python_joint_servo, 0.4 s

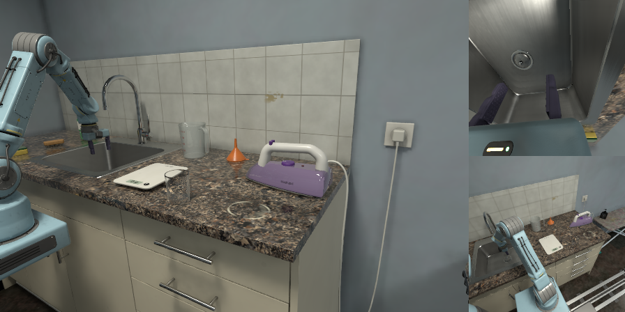R joints -12 28 16 109 -24 51 -70, 494 189 955, 0 0 -100, -100 0 0, 68. Torso joints 503. Base. Camera -237 -978 1272, 82 50 -28, 51 -86 -3
arm.servo_j([-0.202, 0.495, 0.278, 1.901, -0.424, 0.893, -1.219])
arm.gripper.move(0.068)
torso.move(0.503)
base.move(0.000, 0.000, 0.000)

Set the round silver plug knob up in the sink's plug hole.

arm.servo_j([-0.179, 0.393, 0.268, 1.870, -0.411, 1.041, -1.337])
arm.gripper.move(0.070)
